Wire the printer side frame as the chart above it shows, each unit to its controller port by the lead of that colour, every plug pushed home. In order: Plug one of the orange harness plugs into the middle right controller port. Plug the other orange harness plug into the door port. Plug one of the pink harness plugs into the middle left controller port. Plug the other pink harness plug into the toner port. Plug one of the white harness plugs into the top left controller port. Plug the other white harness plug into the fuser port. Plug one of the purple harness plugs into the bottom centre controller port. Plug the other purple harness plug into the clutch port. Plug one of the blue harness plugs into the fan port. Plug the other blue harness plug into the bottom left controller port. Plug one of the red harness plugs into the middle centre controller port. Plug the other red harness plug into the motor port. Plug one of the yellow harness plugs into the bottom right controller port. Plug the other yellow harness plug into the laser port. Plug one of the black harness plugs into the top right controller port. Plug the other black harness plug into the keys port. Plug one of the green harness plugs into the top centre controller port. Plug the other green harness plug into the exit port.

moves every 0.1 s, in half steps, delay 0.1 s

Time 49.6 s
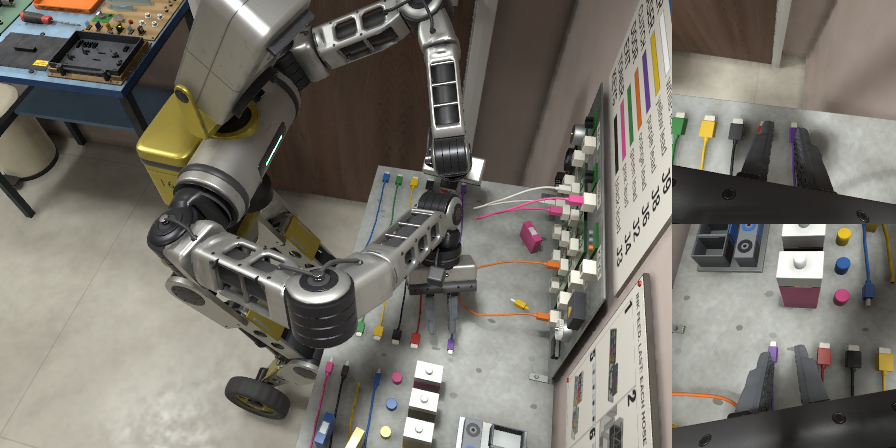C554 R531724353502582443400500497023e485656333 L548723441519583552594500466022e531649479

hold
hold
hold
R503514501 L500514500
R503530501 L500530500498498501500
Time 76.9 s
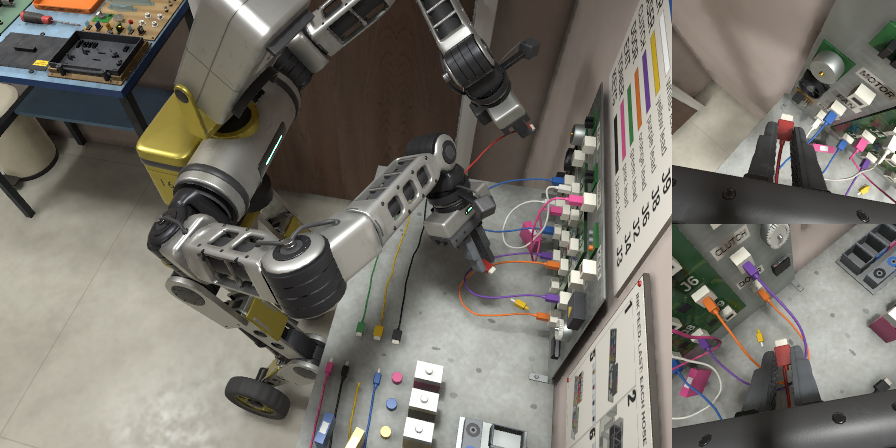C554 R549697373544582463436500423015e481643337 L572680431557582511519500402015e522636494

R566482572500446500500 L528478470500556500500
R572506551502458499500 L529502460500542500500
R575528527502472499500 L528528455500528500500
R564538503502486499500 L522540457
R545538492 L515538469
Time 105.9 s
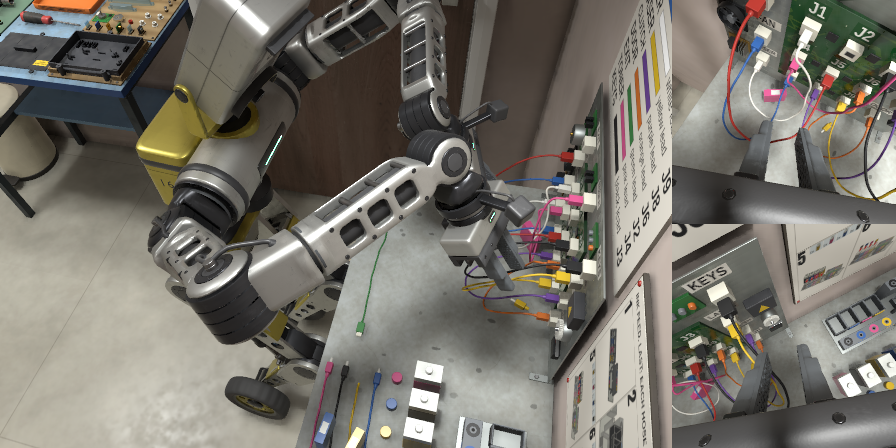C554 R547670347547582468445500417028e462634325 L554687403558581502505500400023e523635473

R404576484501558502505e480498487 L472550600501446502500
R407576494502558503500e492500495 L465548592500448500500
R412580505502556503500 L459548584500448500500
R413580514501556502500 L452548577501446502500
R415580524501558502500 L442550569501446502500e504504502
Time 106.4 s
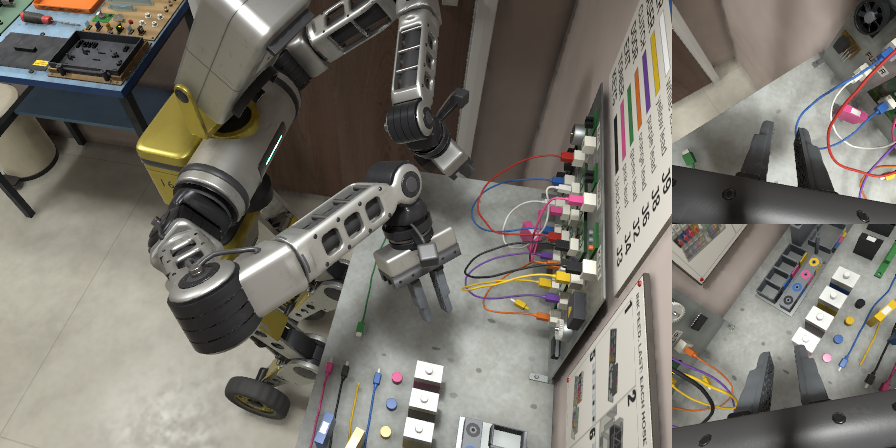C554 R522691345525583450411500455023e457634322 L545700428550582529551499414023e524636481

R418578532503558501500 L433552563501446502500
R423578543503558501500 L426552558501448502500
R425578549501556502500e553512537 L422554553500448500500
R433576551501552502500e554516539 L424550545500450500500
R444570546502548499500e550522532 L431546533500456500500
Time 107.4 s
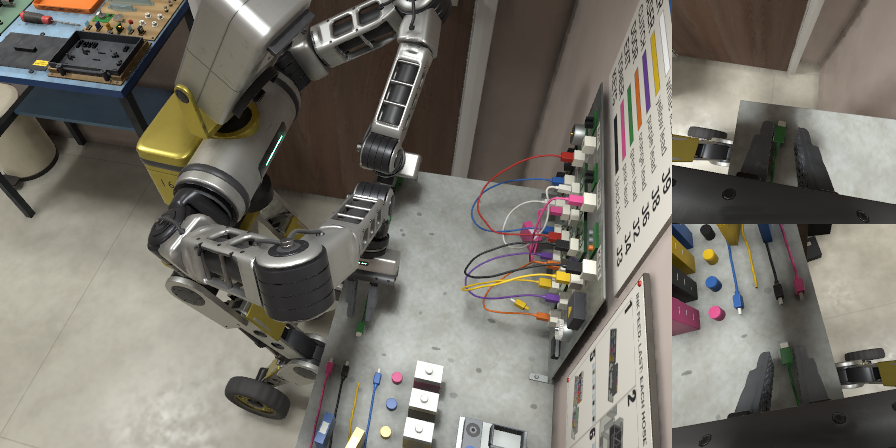C554 R494724362486584447404500527023e478641334 L517723448520582554594500465023e529644478

hold
hold
hold
R502514499498500501500 L500516500
R502528499 L499532498
R502538499497500502500 L499542498
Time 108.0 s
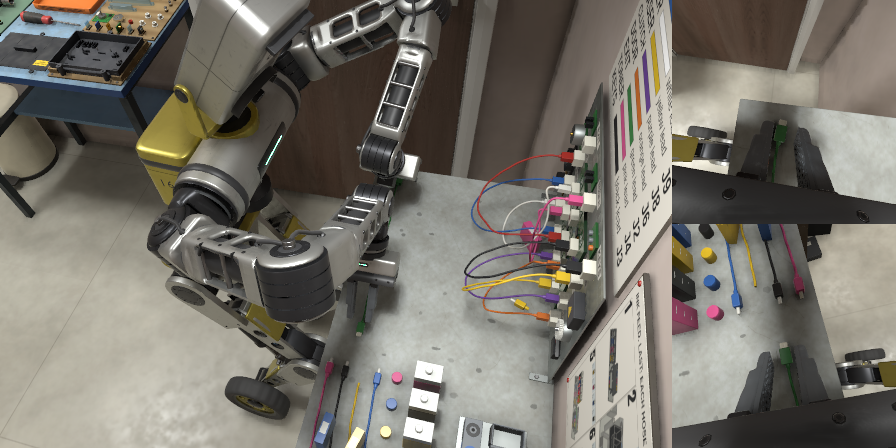C554 R494725362486584447404500526023e478642334 L517724448520582554594500465023e529645477

R502540499496498501500 L501544497e509520480
R500530500 L501534497
R502518499498500501500 L499520498
hold
hold
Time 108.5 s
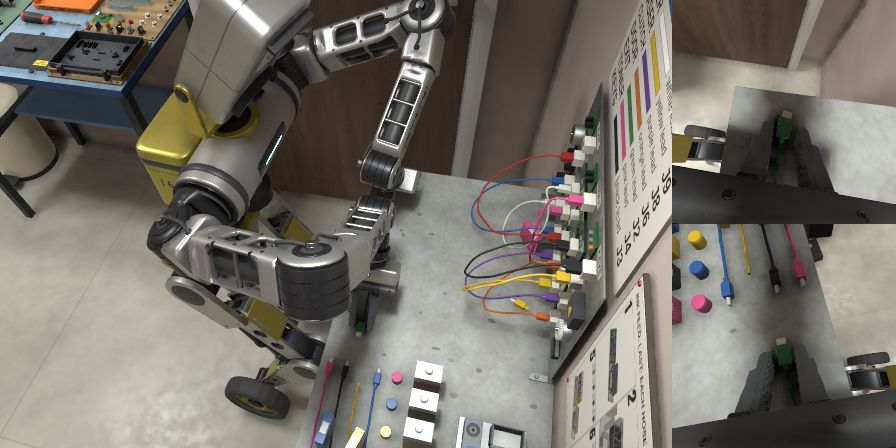C554 R494733362485582445403500526023e483647336 L517733447520581554594500465023e531650473

R500502500
R500502500500500500477 L500502500498500501477
hold
hold
L501502502500500500500
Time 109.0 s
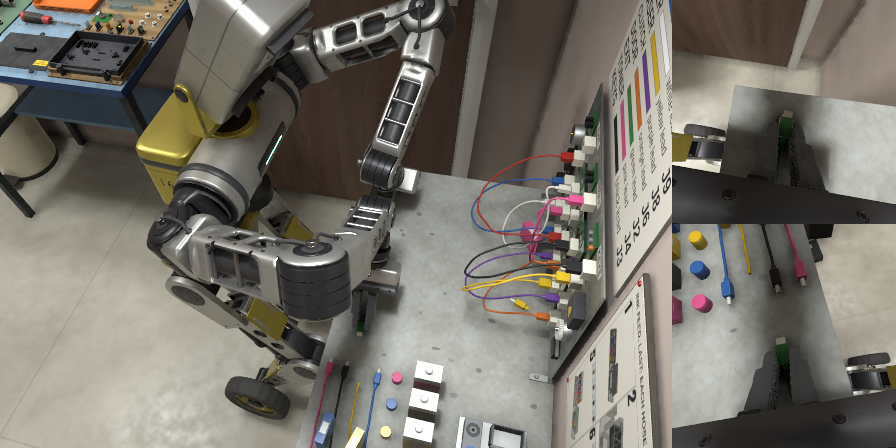C554 R494733362485582444404500526012e483647337 L517733447520582554594500465012e531650473

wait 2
R499474498 L503474501
R506446498500494500500 L508446502500504500500
R530436502502474499500 L530426502500524500500
R558442508500454500500 L554422503502544499500
R574444514498444501500e487468513 L567422500502554499500
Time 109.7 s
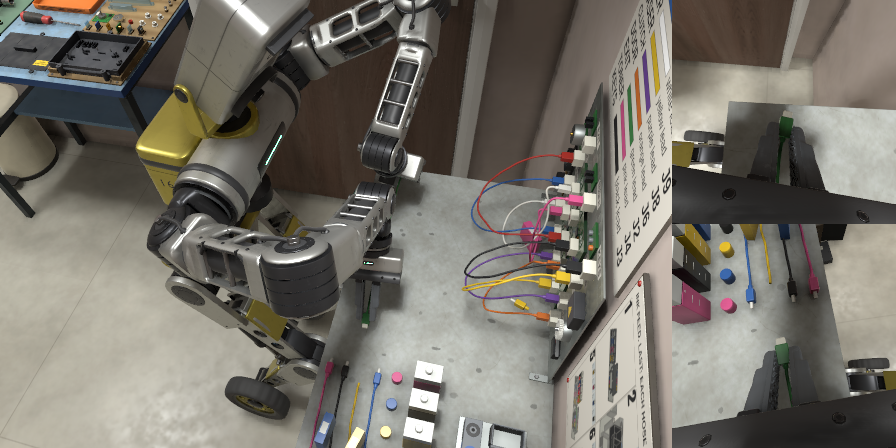C554 R499723362492582444401500514012e480642335 L522722447526582551589500454012e529644478

R576444522500440500500e488470515 L564426496502556499500
R577442526500440500500 L562428488502556499500
R578442532499440498500 L561428479500556500500
R582444537499440498500 L562428474500556500500e477482549
R583444543500440500500 L561428469502556499500
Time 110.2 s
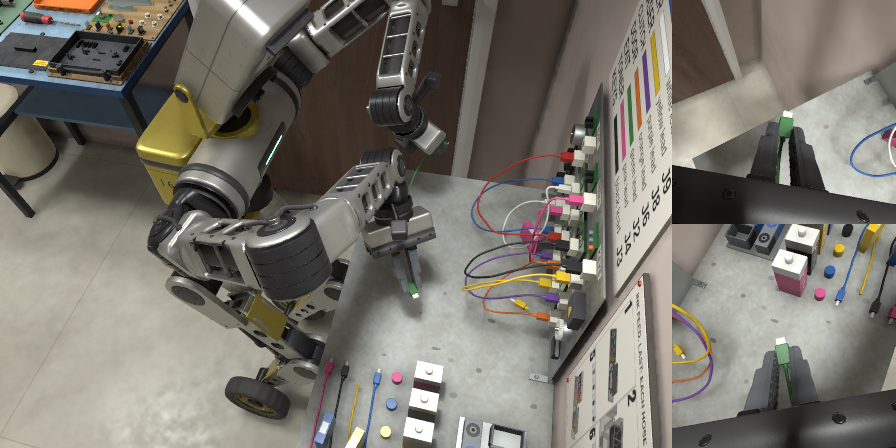C554 R517710367519582446406500465012e477635338 L537704445546582534559500419012e523637494

R584444552500440500500 L562428464501556497500
R586446558500440500500 L561430462500556500500
R587448563500440500500 L562430460500556500500
R588448565502440499500 L561428455499556498500
R590448561502440499500 L562428452499554498500
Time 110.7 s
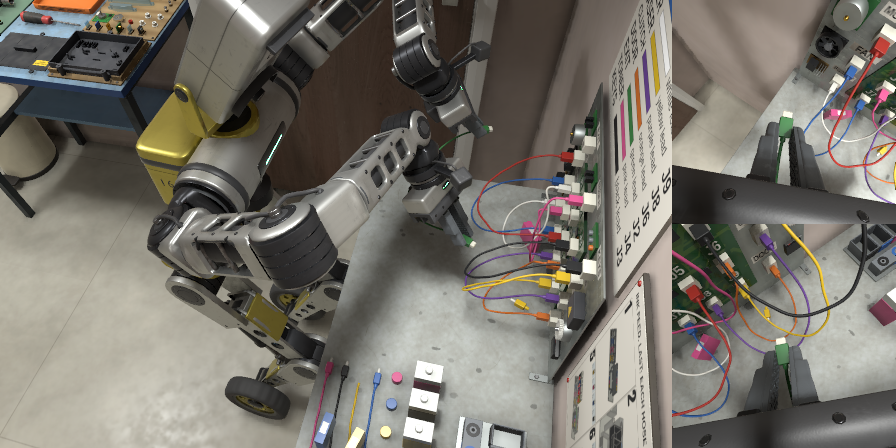C554 R542693383546582467443499418012e478634341 L555683434558582504507500400012e519636504

R592450552500444500500 L564430451502552499500
R596468523500460500500e524518522 L570444450502536499500e509498470
R597490494502480499500 L573462450499518498500e513496454
R583504477501494497500 L564480458e513498451
R558508476 L547488469
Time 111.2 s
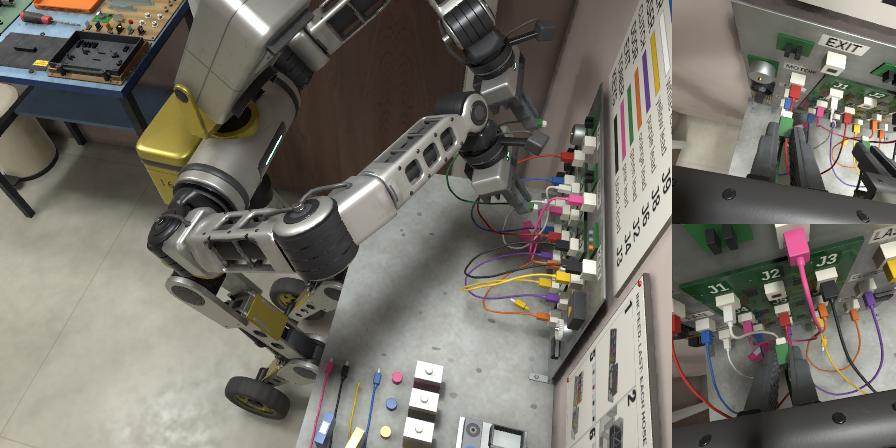C554 R565685390555582485474500403012e484639347 L571669422556582486476500403012e521636499

R529506486 L523494485
R510504493500500500500
L500500500
hold
R502500499
R509500496
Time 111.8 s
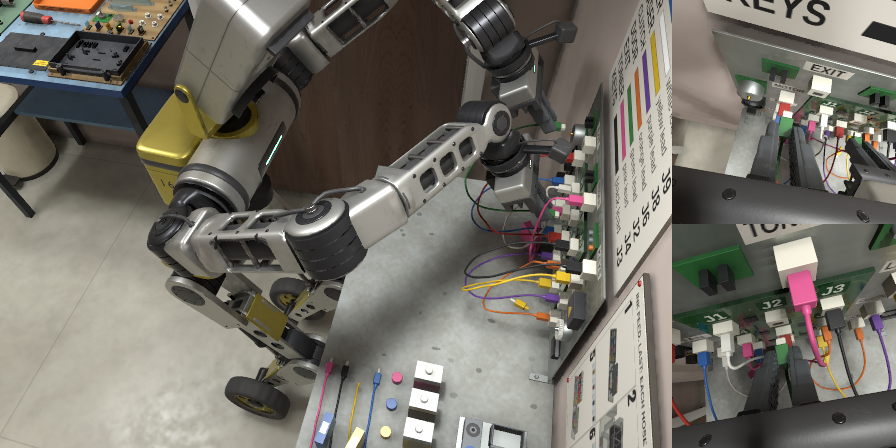C554 R573686387555582485475500403012e487642349 L577667418556581485475500403012e523636493

R520502494
R523502495
R518502495
R514500496
R514500496
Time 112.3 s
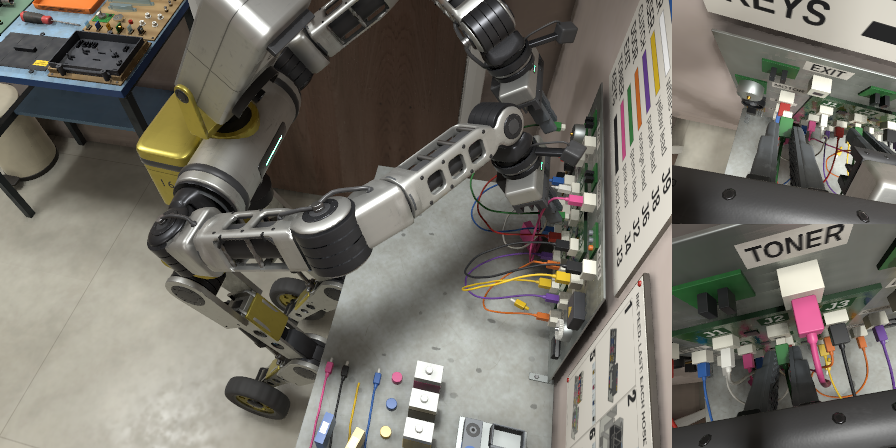C554 R577686386555582485475500403012e489644351 L577667418556581485475500403012e523636493

R516500495
R517502494
R516502495
hold
R514502496
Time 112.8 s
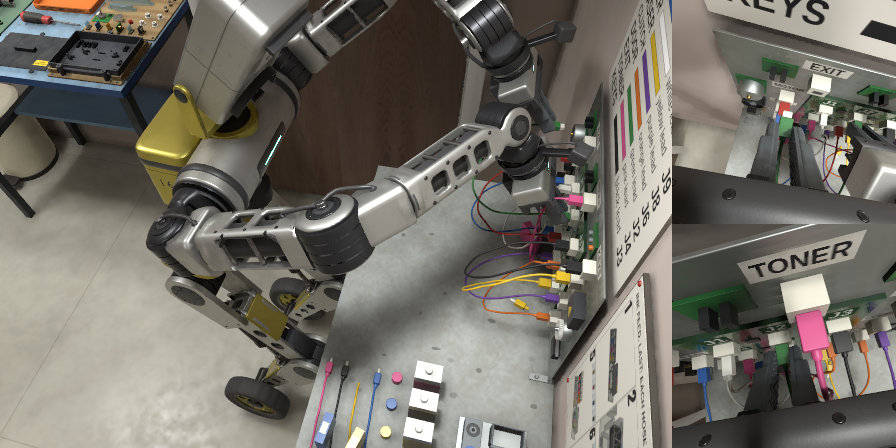C554 R579686386554583486475500403012e490645352 L577667418557581485475500403012e523636493

hold
hold
hold
R505502497
R501502497499500496515
R499502498501500497510
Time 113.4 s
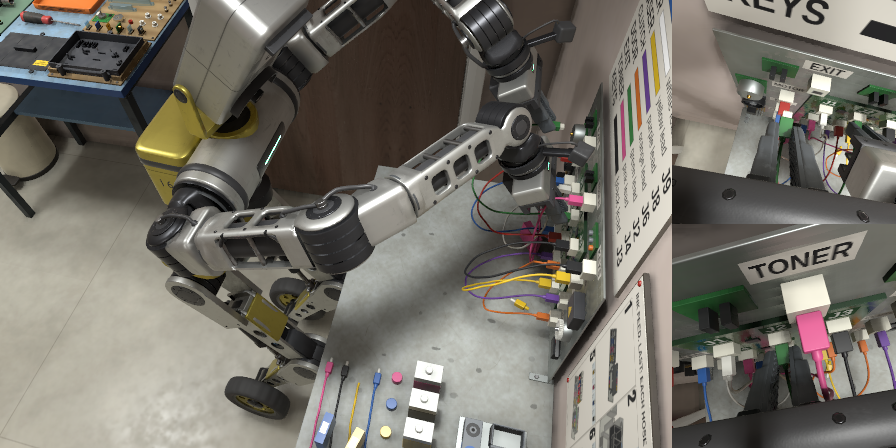C554 R579686386554583485475500403012e490645352 L577667418557581485475500403012e523636493

hold
hold
R498496501
R488482503
R472468509 L501500502
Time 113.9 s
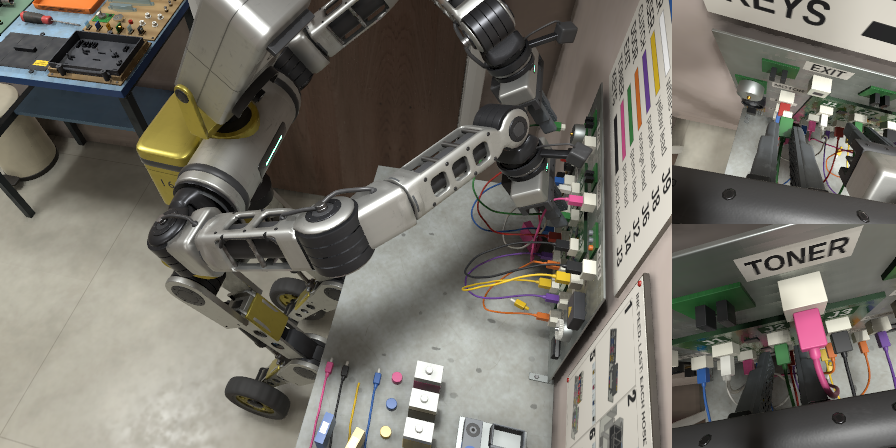C554 R579686385555582486475500403022e490645351 L577667418556581485475500403012e523636493

R447470518 L506498506
R426484522 L512496507
R427498505 L508498487
R442508485 L502502463
R468508480 L502506451
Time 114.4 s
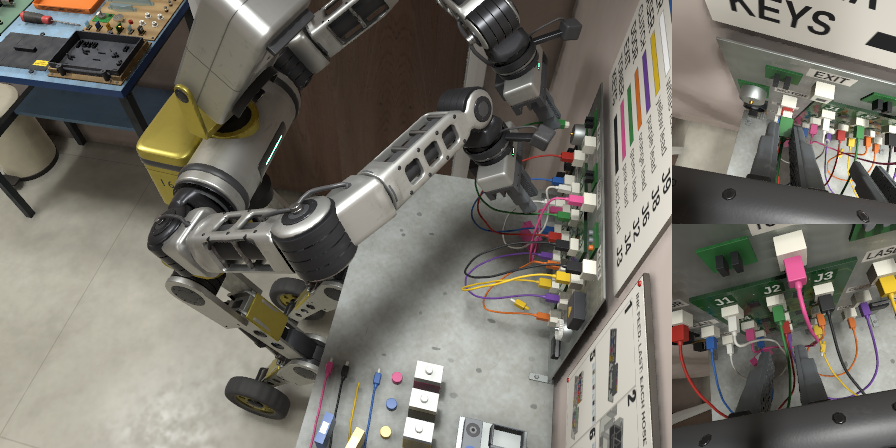C554 R566681389556582486475500403022e483638345 L579667419556581485475500403012e523636492

R488504489 L502506456
R496500498 L501504476500502500500
L499502491
R500500500
hold
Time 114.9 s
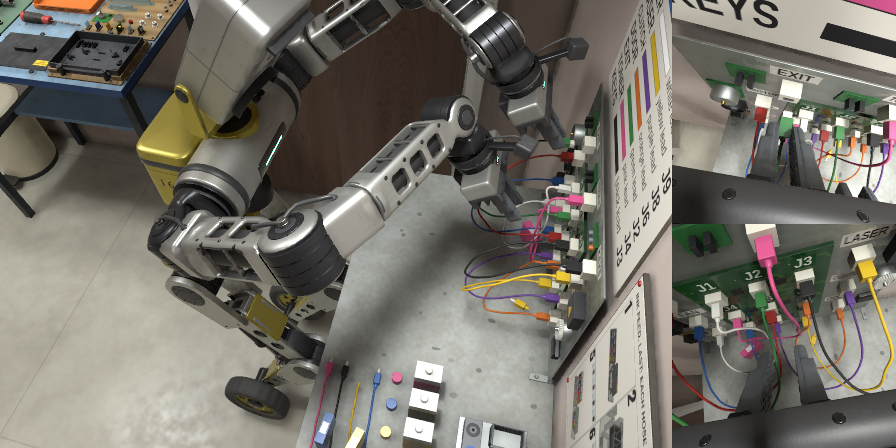C554 R560682386556582486475500403022e480637341 L579668410556581485474500403012e524636485

L503500501
L512500500
L518500498
L519500497
L517500496
L516500495
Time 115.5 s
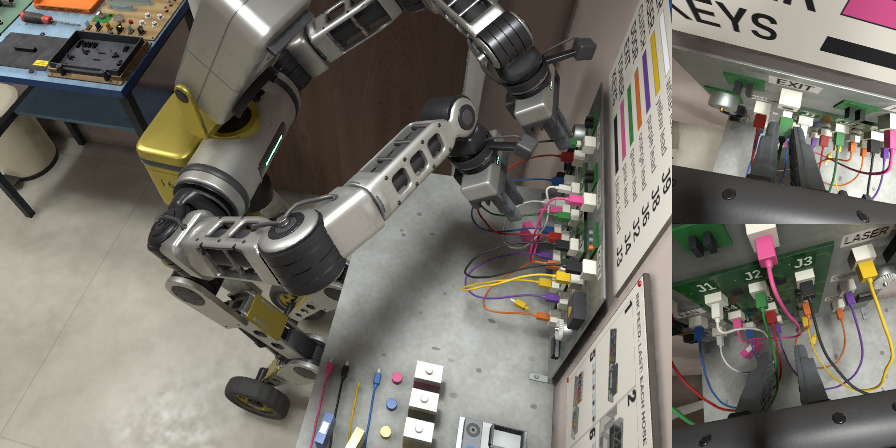C554 R560682386555582486475500403022e480638341 L581668409556581485474500403012e525637483

L517500496
L518500495
L518500495
L517500496
hold
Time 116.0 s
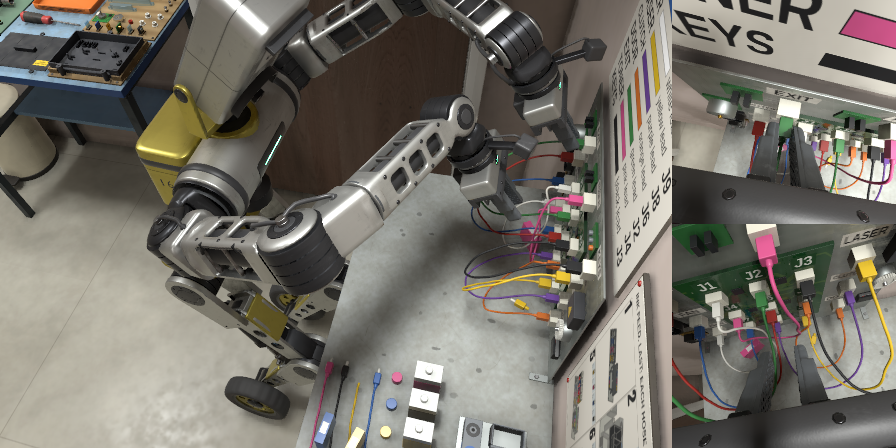C554 R560682386556582486475500403022e480638341 L584668409555582486475500403012e525638481

hold
L517502496498498494500
hold
hold
L509502499
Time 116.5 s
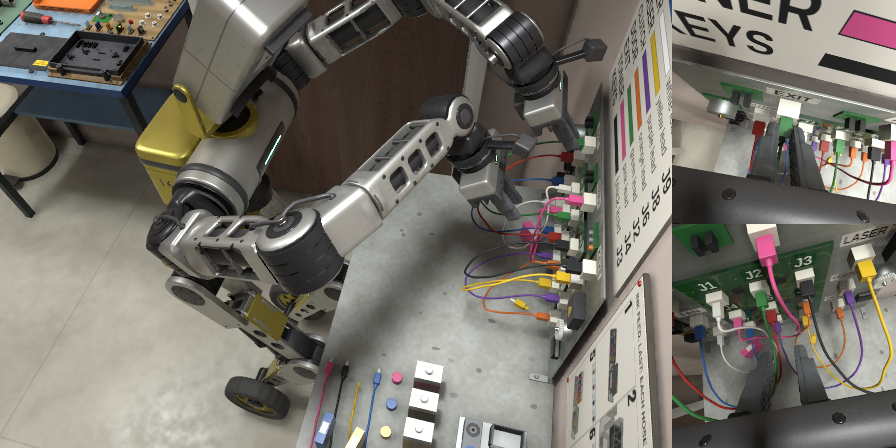C554 R560681386556582486475500403022e480638341 L584668409555582486475501403012e525638480

L503502501498500497514
L500502500498500497510
hold
L498498501
L497494502
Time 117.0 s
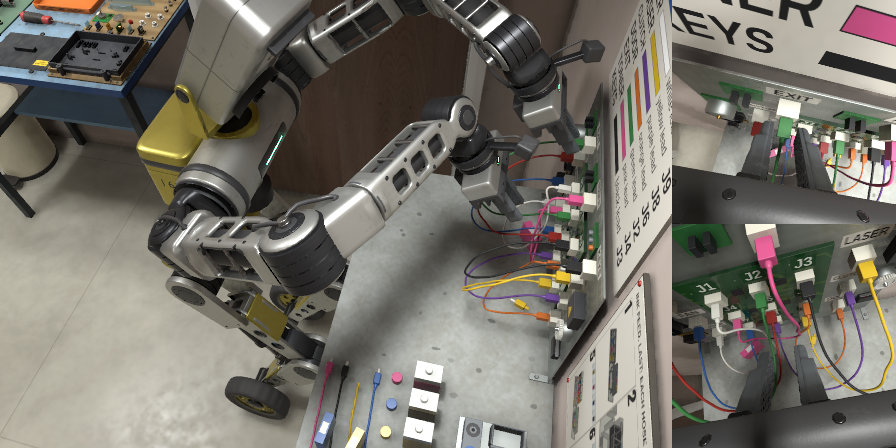C554 R560682386555582486475500403022e480638341 L584668408557581486475500403022e525638481

R497500499 L483480504
R487496499 L465466509
R451488501 L432478516
R413480502500500500508e454468470 L401500524500500500508e477476553
R395478500 L390518529
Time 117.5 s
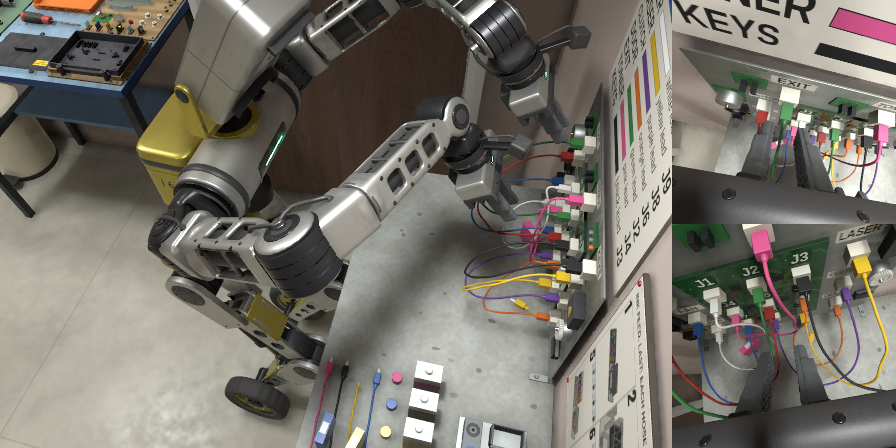C554 R556681386555582486475500403022e478636339 L576664411557581485475500403022e523635486

R393480493500500500529 L389524532501500502529
R404486481 L391520531
R414490470499500503507 L390512529501500504507
R422492465 L393508527e474480529
R432496466 L405510526
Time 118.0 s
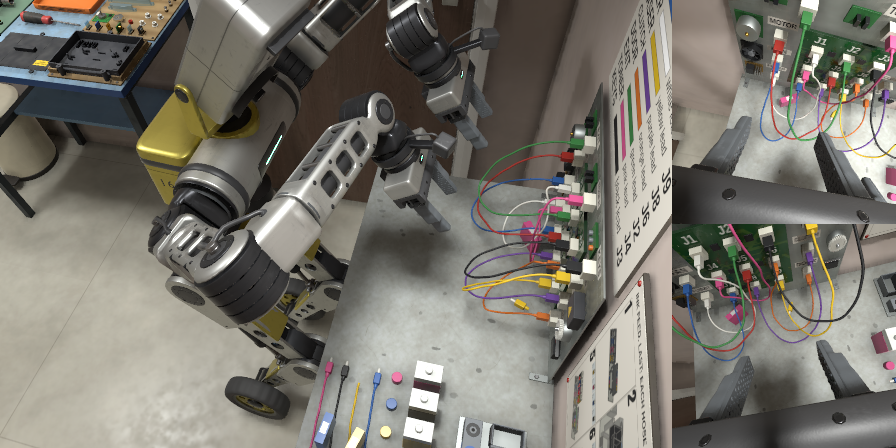C554 R530676383556582486475500403066e463631328 L547668419557581485475500403065e517631499

R455502472 L433512518
R480506480 L462514508
R493506490 L487510502
L496504501
hold
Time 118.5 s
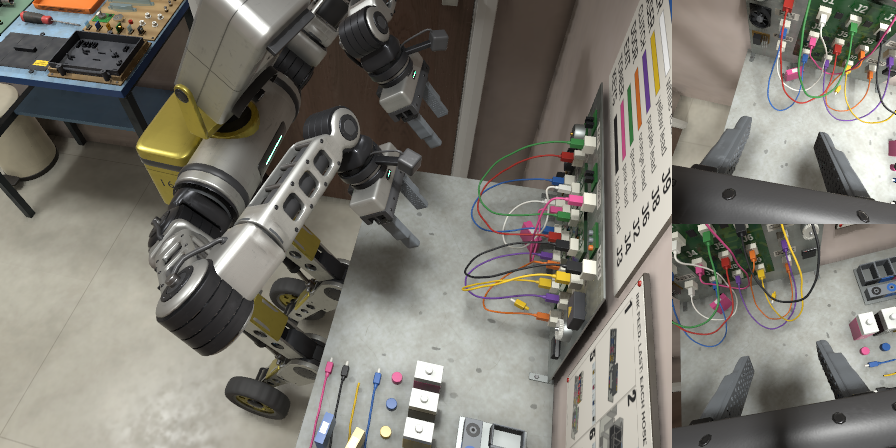C554 R519676377555582486475500403066e455633321 L532670423556581485475500403065e514628502

hold
R502500499
hold
hold
hold
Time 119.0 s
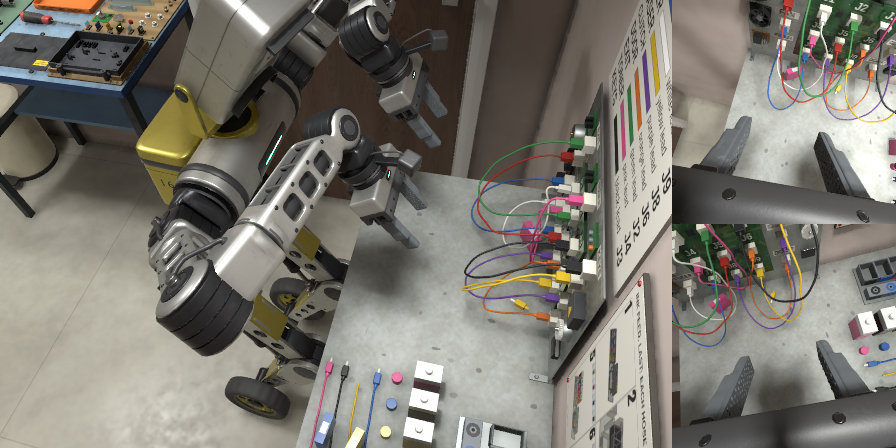C554 R519676377555582486475500403066e455633321 L532670423556582485475500403065e514628502

hold
hold
hold
hold
hold
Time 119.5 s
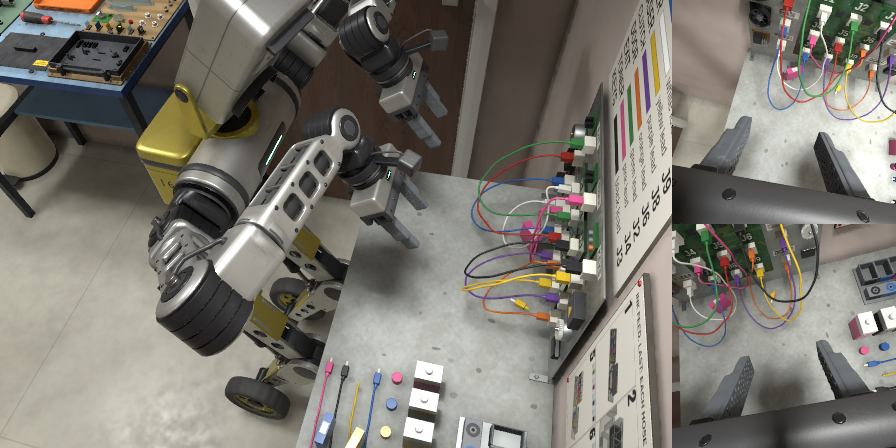C554 R519676377555582486475500403066e455633321 L532670423556582485475500403065e514628502

done
